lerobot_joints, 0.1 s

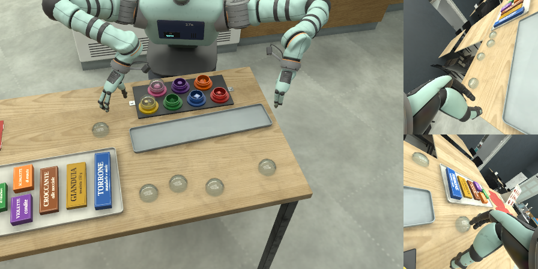R joints 137 71 -101 116 -136 110 -104, 573 -204 885, -1 0 -100, 77 -64 -1, 72, tips 13 -3 105, 18 82 105, 3 82 105. L joints 135 100 -100 105 118 -69 38, 596 338 933, 0 0 -100, -97 26 0, 8, tips 13 -25 105, 13 -54 106, 5 -37 62. Torso joints 73. Base. Camera 1514 69 1822, -65 2 -76, -1 100 3
{"right_j1.pos": 136.9, "right_j2.pos": 70.7, "right_j3.pos": -100.8, "right_j4.pos": 116.3, "right_j5.pos": -136.4, "right_j6.pos": 109.9, "right_j7.pos": -104.1, "right_grip.pos": 90, "right_thumb_x.pos": 12.7, "right_thumb_y.pos": -3.1, "right_thumb_z.pos": 104.8, "right_index_x.pos": 18.2, "right_index_y.pos": 81.8, "right_index_z.pos": 105.3, "right_middle_x.pos": 3.1, "right_middle_y.pos": 81.6, "right_middle_z.pos": 105.4, "left_j1.pos": 135.0, "left_j2.pos": 99.9, "left_j3.pos": -99.7, "left_j4.pos": 105.0, "left_j5.pos": 117.7, "left_j6.pos": -68.7, "left_j7.pos": 38.0, "left_grip.pos": 10, "left_thumb_x.pos": 13.0, "left_thumb_y.pos": -24.7, "left_thumb_z.pos": 104.7, "left_index_x.pos": 12.9, "left_index_y.pos": -54.1, "left_index_z.pos": 105.7, "left_middle_x.pos": 5.1, "left_middle_y.pos": -36.6, "left_middle_z.pos": 62.2, "t1.pos": 72.8, "forward.pos": 0.0, "left.pos": 0.0, "turn_left.pos": 0.0}

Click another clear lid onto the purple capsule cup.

{"right_j1.pos": 134.2, "right_j2.pos": 72.4, "right_j3.pos": -101.7, "right_j4.pos": 110.2, "right_j5.pos": -137.2, "right_j6.pos": 104.8, "right_j7.pos": -108.3, "right_grip.pos": 90, "right_thumb_x.pos": 12.7, "right_thumb_y.pos": -3.1, "right_thumb_z.pos": 104.8, "right_index_x.pos": 18.1, "right_index_y.pos": 82.1, "right_index_z.pos": 105.2, "right_middle_x.pos": 3.2, "right_middle_y.pos": 82.1, "right_middle_z.pos": 105.4, "left_j1.pos": 135.0, "left_j2.pos": 99.9, "left_j3.pos": -99.7, "left_j4.pos": 105.0, "left_j5.pos": 117.7, "left_j6.pos": -68.7, "left_j7.pos": 38.0, "left_grip.pos": 11, "left_thumb_x.pos": 12.9, "left_thumb_y.pos": -24.6, "left_thumb_z.pos": 104.7, "left_index_x.pos": 12.6, "left_index_y.pos": -54.4, "left_index_z.pos": 105.6, "left_middle_x.pos": 5.1, "left_middle_y.pos": -36.7, "left_middle_z.pos": 61.9, "t1.pos": 72.8, "forward.pos": 0.0, "left.pos": 0.0, "turn_left.pos": 0.0}
